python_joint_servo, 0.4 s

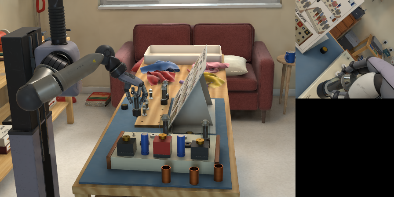R joints 153 97 51 132 -101 -80 38, 408 -269 181, 2 3 -100, 100 1 2, 22, tips 12 22 104, 20 58 105, 5 57 105, -8 36 47. Torso joints 731. Base. Camera 669 -1847 718, -13 94 -31, 99 13 -3
arm.servo_j([2.663, 1.685, 0.881, 2.310, -1.767, -1.390, 0.661])
arm.gripper.move(0.022)
arm.move_thumb(0.012, 0.022, 0.104)
arm.move_index(0.020, 0.058, 0.105)
arm.move_middle(0.005, 0.057, 0.105)
arm.move_ring(-0.008, 0.036, 0.047)
torso.move(0.731)
base.move(0.000, 0.000, 0.000)

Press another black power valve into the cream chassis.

arm.servo_j([2.562, 1.944, 1.049, 2.174, -1.776, -1.460, 0.276])
arm.gripper.move(0.008)
arm.move_thumb(0.014, 0.042, 0.098)
arm.move_index(0.018, 0.047, 0.102)
arm.move_middle(0.005, 0.048, 0.102)
